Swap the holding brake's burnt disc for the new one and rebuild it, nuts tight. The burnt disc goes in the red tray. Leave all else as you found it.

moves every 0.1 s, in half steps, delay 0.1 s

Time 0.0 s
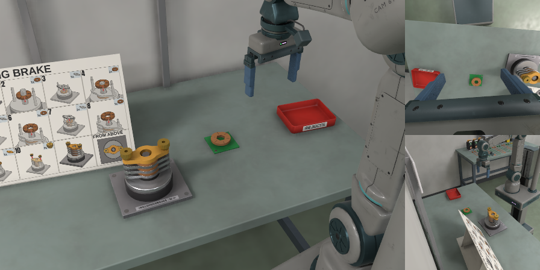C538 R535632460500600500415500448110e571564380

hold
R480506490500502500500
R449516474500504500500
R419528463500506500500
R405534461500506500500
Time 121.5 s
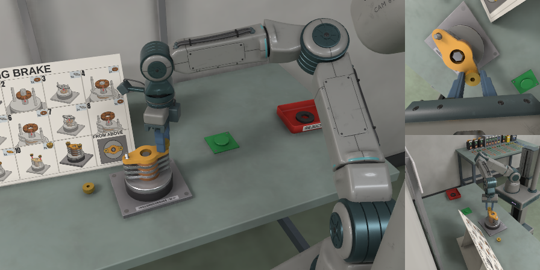C538 R473673457500600500516500599028e560607459

R501500498500498500500
hold
hold
R501502498500550500500
R501502498500600500500e496468478
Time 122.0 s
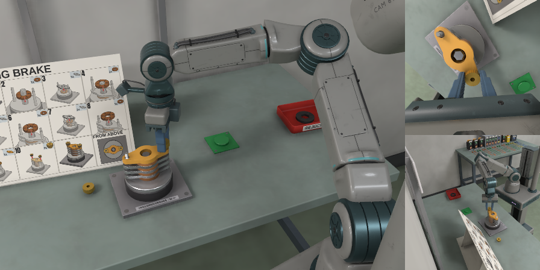C538 R473673457500600500513500599028e561608459

R501502498500624500500
R501502498500624500500
R501502498500624500500
R501502498500626500500e488462463
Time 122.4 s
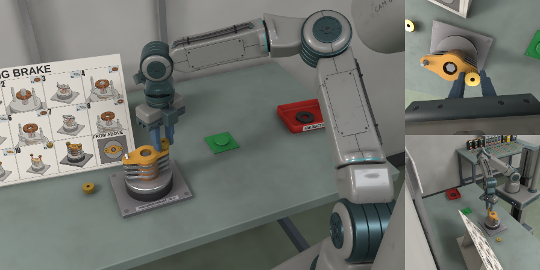C538 R473673457500600500580500560028e560600453

R501502498500626500500
R501502498500626500500
R501502498500626500500
R501500498500624500500e482468461
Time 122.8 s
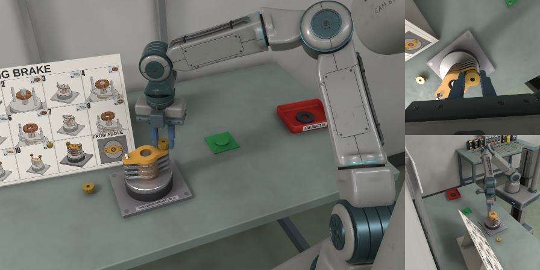C538 R473673457500600500597500475028e557591445

R501500498500624500500
R499500498500626500500
R498500499500626500500
R498500499500624500500
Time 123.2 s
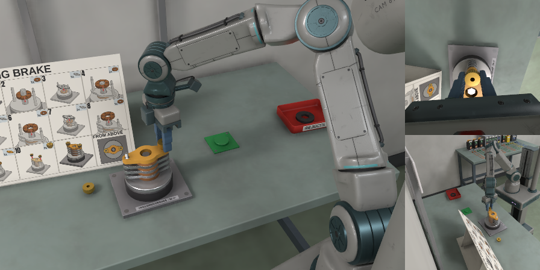C538 R472673457500600500540500409028e553585436

R498500499500624500500e482484470
R498500499500624500500
R498502499500624500500
R498502499500624500500
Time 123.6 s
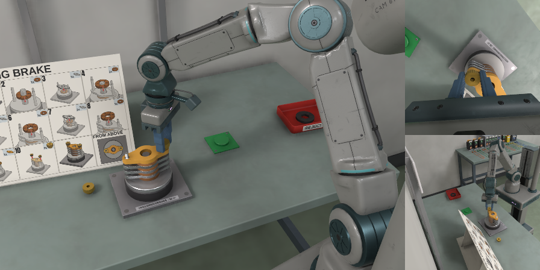C538 R472673458500600500454500411028e549581429

R498502501500624500500
R498500501500624500500e485492475
R498500501500624500500
R500502500502624501500
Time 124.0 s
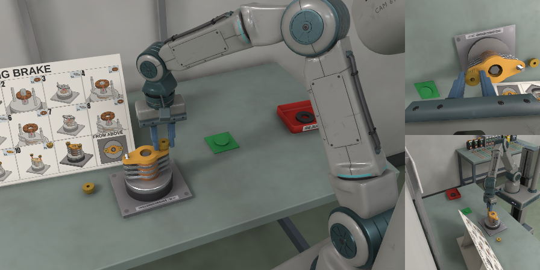C538 R473673458500600500405500470028e545579423

R500502500502624501500
R499502502500624500500
R499502502500624500500e486498483
R499502502500624500500
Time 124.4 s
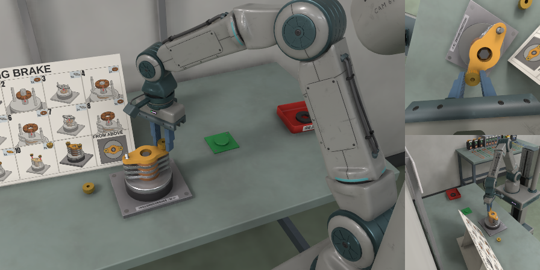C538 R473673458500600500424500565028e542577417

R499500502500624500500
R499500502500618500500
R500500500500596500500
R500500500500568500520
